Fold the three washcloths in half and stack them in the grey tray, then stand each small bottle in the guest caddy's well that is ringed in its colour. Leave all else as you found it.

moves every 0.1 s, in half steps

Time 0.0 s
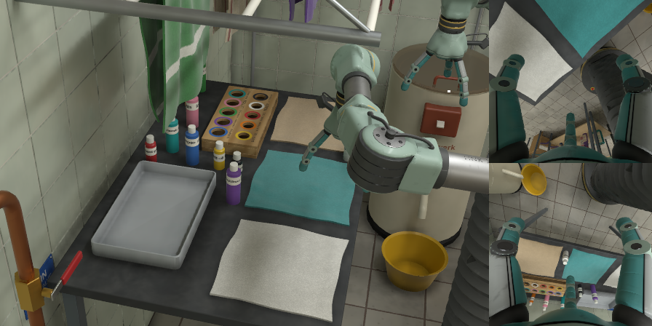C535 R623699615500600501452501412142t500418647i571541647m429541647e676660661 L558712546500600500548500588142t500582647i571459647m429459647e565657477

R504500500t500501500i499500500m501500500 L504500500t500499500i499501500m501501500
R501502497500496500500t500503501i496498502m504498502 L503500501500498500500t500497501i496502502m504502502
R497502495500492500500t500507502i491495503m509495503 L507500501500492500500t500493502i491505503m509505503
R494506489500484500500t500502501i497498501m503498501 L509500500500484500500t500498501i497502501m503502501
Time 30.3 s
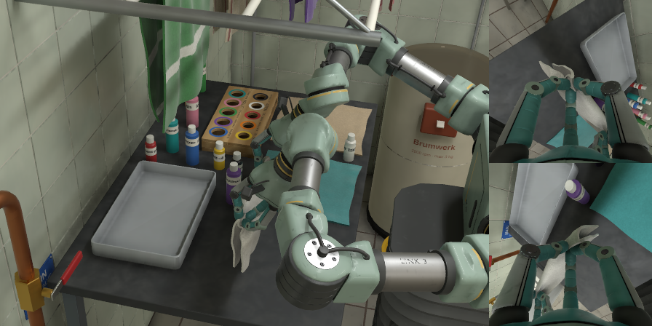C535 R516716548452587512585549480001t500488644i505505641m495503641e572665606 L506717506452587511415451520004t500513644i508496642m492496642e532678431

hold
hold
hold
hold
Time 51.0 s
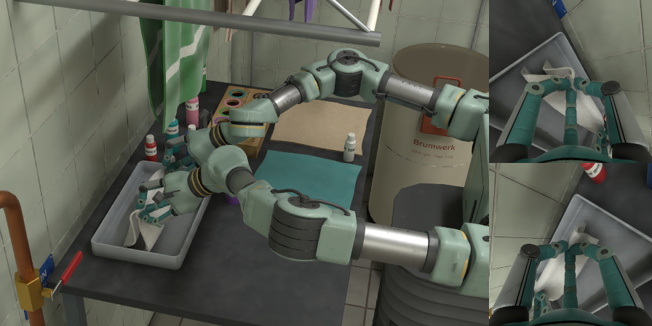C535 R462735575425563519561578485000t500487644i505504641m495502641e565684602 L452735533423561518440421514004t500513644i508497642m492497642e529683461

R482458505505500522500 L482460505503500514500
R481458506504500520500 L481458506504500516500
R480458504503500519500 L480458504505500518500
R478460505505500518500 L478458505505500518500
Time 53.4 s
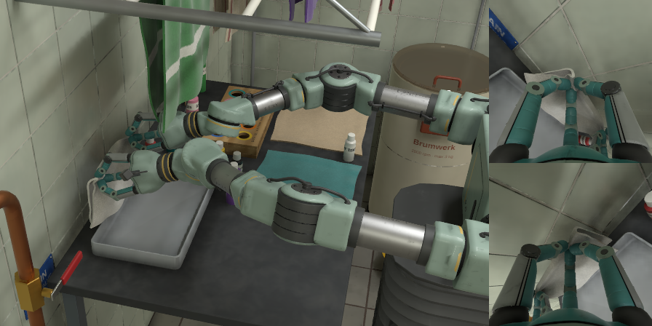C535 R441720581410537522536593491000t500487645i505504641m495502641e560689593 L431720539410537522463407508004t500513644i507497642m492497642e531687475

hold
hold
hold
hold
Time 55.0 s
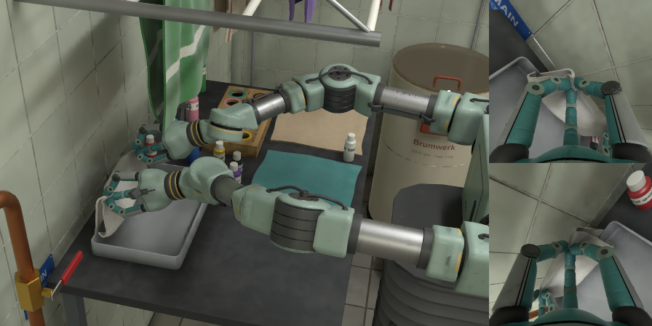C535 R445728579414546521545589490000t500487644i505504641m495502641e560690594 L435731538410539521462408509004t500513644i507497642m492497642e530690472

R536514492497500486500 L537514489499500494500
R536516492496500484500 L537514489498500492500
R536514492495500482500 L536512492497500490500
R536514492495500482500 L535510490497500490500
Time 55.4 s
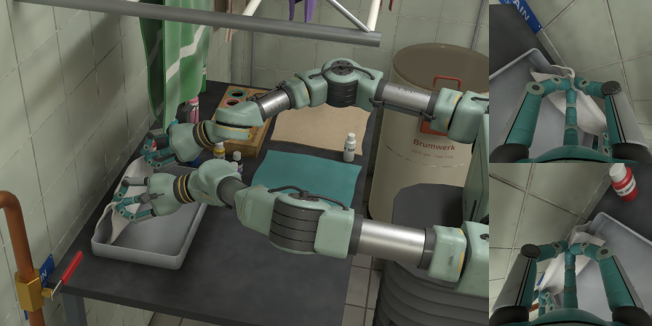C535 R450731578418554520552584488000t500487644i505504641m495502641e562688596 L440734537412543521458410510004t500513644i507497642m492497642e530687468

R536514492494500481500 L535510490496500488500
R535514490496500480500 L537510489496500488500
R535516490496500480500 L535510490498500488500
R534516491496500480500 L535512490497500486500
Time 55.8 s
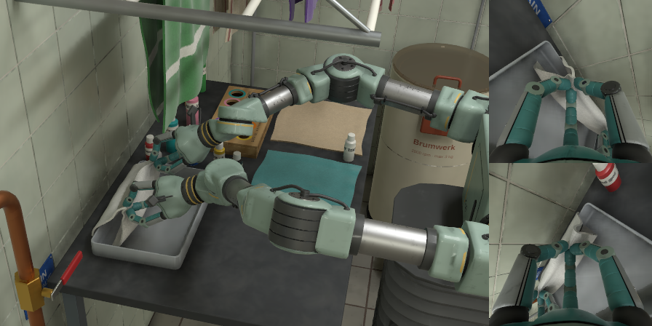C535 R456734577424563518561578485000t500488644i505505642m495502641e563686598 L446736535415549520453413512004t500513644i507497642m492497642e530684466

R534518491496500480500 L534514491496500484500
R532520492496500480500 L532514492496500484500
R530522493496500480500 L530516493496500484500
R530522493495500478500 L530516493497500481500
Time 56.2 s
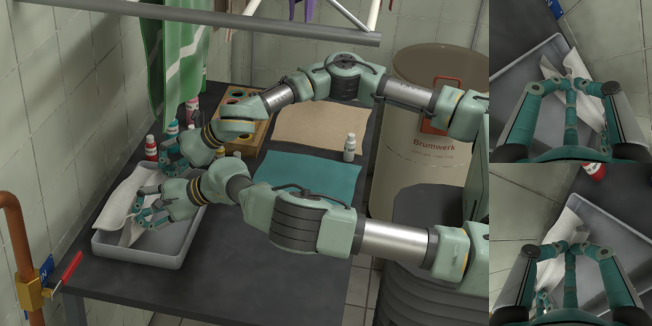C535 R461739576432571517569570484000t500488644i505505642m495502641e563685598 L451739534420556519445417514004t500513644i507497642m492497642e529683464

R527522492495500478500 L530516493497500481500
R527522492495500478500i475484478 L529516491497500481500
R529522491495500478500 L529516491495500482500
R529522491495500478500m525486479 L529516491495500482500
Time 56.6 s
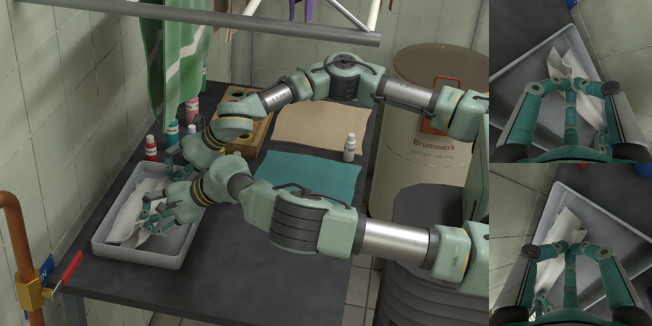C535 R465743575441579515577561482000t500488644i505505642m495503641e563685598 L455743533426565517437424515004t500513644i507497642m492497642e529682463

R530522493495500478500 L530516493494500481500
R528522494495500478500i475483477 L530516493496500480500i474514477
R528522494495500478500m525486478 L528514494496500480500
R526520493495500478500 L526512493497500481500
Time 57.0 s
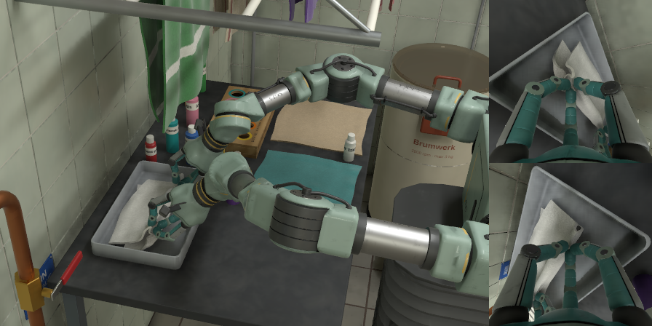C535 R469747574451586512584550480000t500488644i505505642m495503641e562685596 L460746532433573516429431517004t500513644i507497642m492497642e530681462

R522516495495500482500 L521510493497500486500
R518510495495500487500t500525484 L516506496497500490500
L512504496
hold
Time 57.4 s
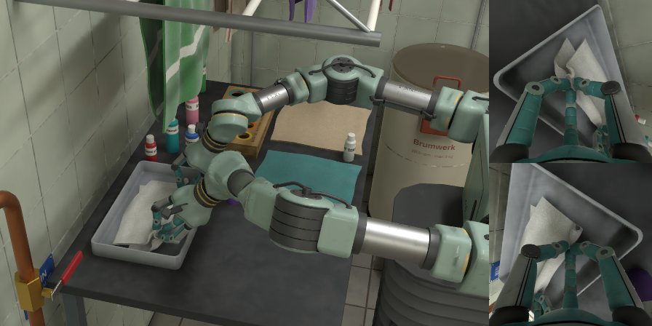C535 R472749573457590510587544479000t500488644i505505642m495503641e562686595 L462747531437576515426436518004t500513644i507496642m492496642e530681462

hold
R504498498
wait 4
R503498501
hold
hold
R502492499502500504500 L502492499
R504486498504500507500 L502486499501500502500
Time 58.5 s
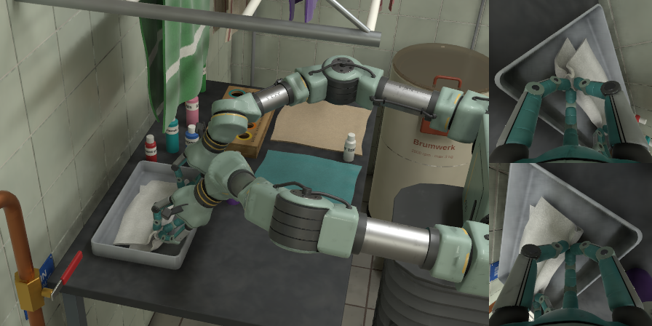C535 R472749573457590510587544479000t500488644i505505642m495503641e562686595 L462748531437577515426436518004t500513644i507496642m492496642e530681462

R503472496505500513500 L501474497502500504500
R504462495505500518500 L502466495503500505500
R502454492505500522500 L501458493502500508500
R503450489506500524500 L501454490502500508500
